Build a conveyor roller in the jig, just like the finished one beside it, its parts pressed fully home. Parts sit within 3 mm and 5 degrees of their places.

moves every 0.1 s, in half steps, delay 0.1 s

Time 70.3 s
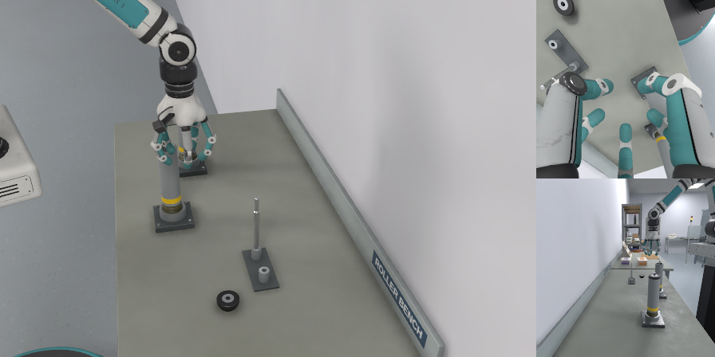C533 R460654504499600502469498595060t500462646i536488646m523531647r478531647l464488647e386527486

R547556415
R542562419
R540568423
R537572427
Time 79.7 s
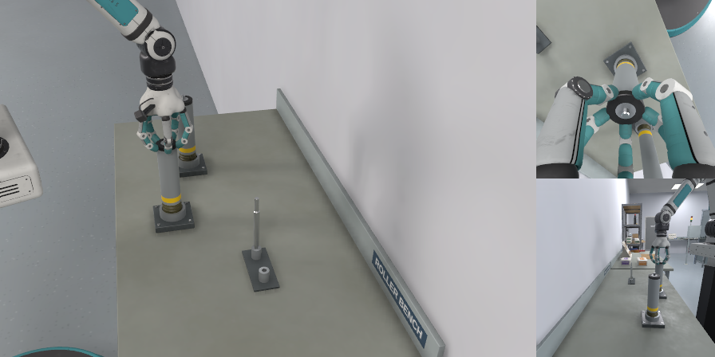C533 R443661536500600500469500595042t500471645i527491646m518523646r483524646l472492646e381527497

Rt500499500i500500501m500500501r500500501l500500501
Ri500499500m500500499r499500500l499500500
Ri500500499m500500499r500500499
Rt500500499i500500499m500500499r500500499l500500499
Rt500498499i502500499m501502499r499502499l498499499
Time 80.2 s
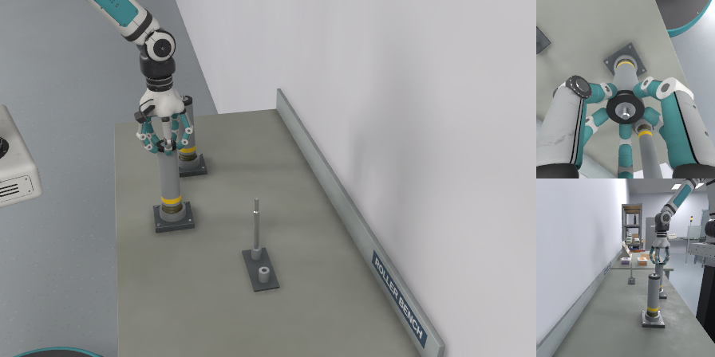C533 R443661536500600500469500595047t500469646i529490646m519525646r481525647l470491647e381527497

Rt500494500i507498500m503505500r496505500l494498500
R499500498t500493501i508498501m503506501r496506500l493497500
Rt500496501i505499501m502504501r497504500l496498500
R499496498t500498500i503500500r499502500l498499500
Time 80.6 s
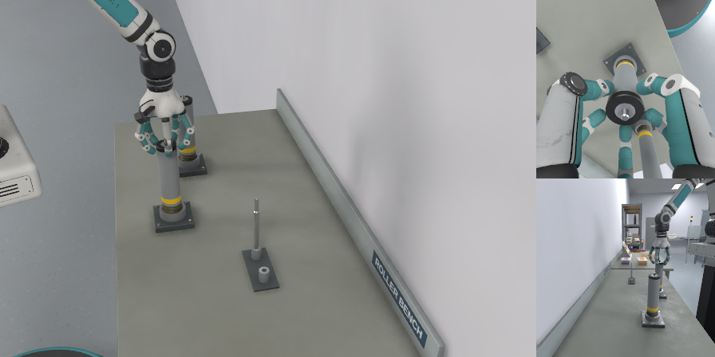C533 R442661536500600500469500595060t500462646i536488646m522530646r477531646l464489646e382527497

R499480498t500495500i505499500m503504500r498504500l496498500
R500458496t500492500i508498500m505507500r496506500l493497500
R500434496t500490500i510497500m506509500r494508500l490496500
R499416498t500489500i511496500m507509500r493509500l489496500
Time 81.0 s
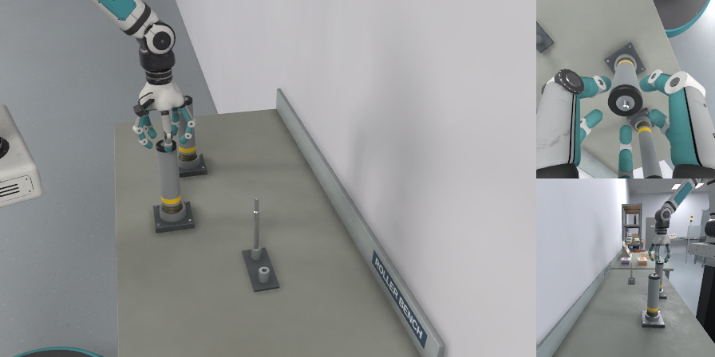C533 R443653536500600500469500595074t500455646i543486646m526536646r474536646l458486646e376525494

R499408498m505507500
R501412497
R501430497m501502500
R499452498
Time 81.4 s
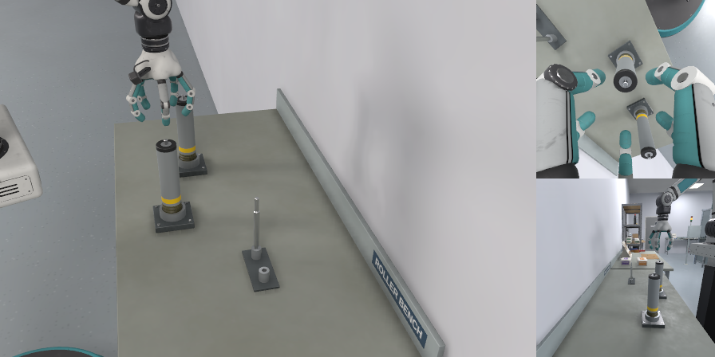C533 R443635536500600500469500595089t500447646i550484646m531543646r469542646l450484646e367523488

R499476498
hold
hold
hold
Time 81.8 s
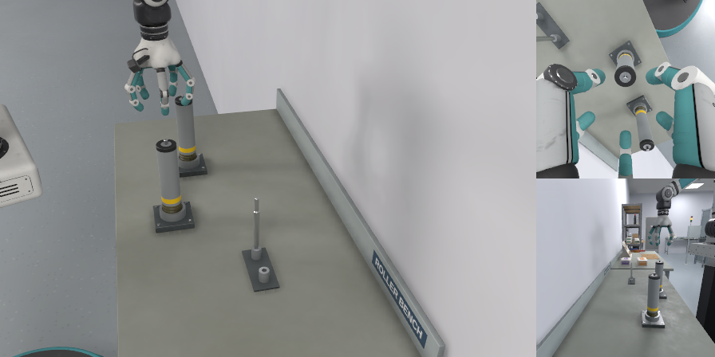C533 R442632536500600500469500595090t500447646i550484646m531543646r469542646l450483646e366523487

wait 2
R500500496
hold
R500500496
R500498496
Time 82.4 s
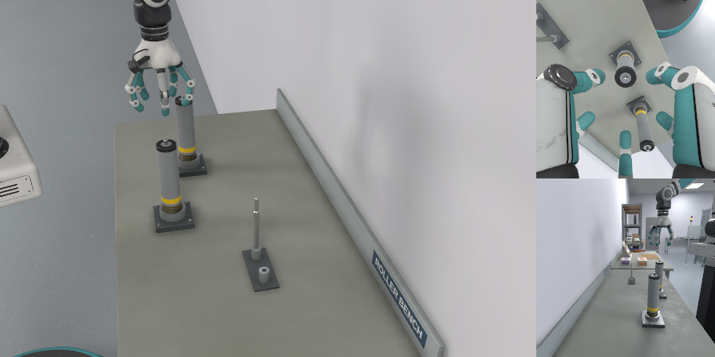C533 R443632536500600500469500595090t500447646i550484646m531543646r469542646l450483646e366523487

hold
hold
hold
hold
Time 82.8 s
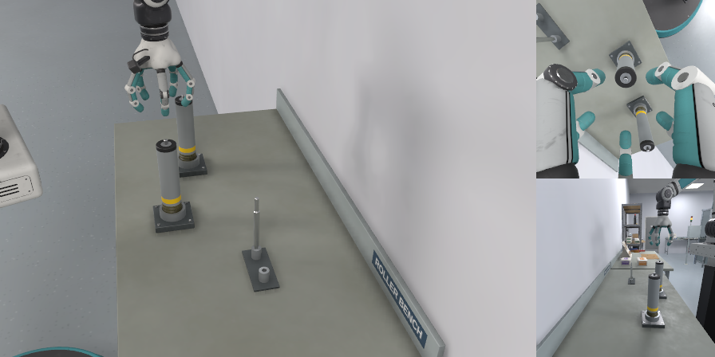C533 R443632536500600500469500595090t500447646i550484646m531543646r469542646l450483646e366523487

hold
hold
hold
hold
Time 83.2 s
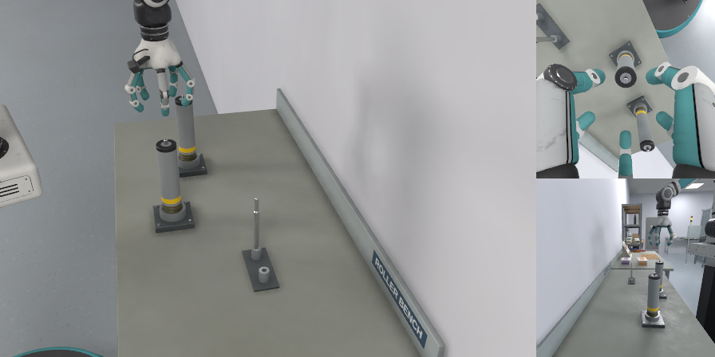C533 R443632536500600500469500595090t500447646i550484646m531543646r469542646l450483646e366523487

done
